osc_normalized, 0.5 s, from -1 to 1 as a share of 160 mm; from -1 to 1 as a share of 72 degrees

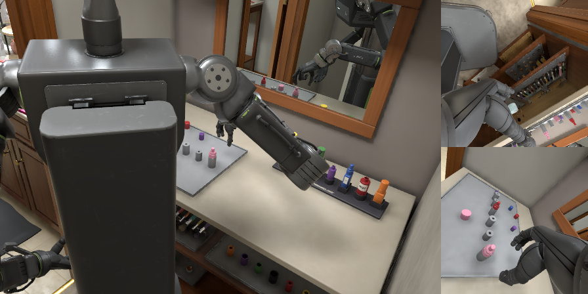R 372 -365 950, -1 -1 -100, 99 17 -1, 49, tips 13 8 105, 20 70 106, 6 70 106, -8 34 56, -18 33 50. L 146 114 815, 64 -73 22, -5 25 97, 81, tips 13 10 103, 18 -89 104, 3 -90 105, -11 -90 102, -24 -88 86. Base. Camera -620 -2 1621, 78 -28 -56, -28 -96 8

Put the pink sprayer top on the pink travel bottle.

[0.012, 0.101, -0.116, 0.000, 0.000, 0.000, -0.22, 0.000, 0.000, 0.000, 0.000, 0.000, 0.000, 0.000, 0.000, 0.000, 0.000, 0.000, 0.000, 0.000, 0.000, 0.000, 0.002, 0.002, -0.001, 0.000, 0.000, 0.000, -1.00, 0.000, 0.000, 0.000, 0.000, 0.000, 0.000, 0.000, 0.000, 0.000, 0.000, 0.000, 0.000, 0.000, 0.000, 0.000, 0.000, 0.000, 0.000]
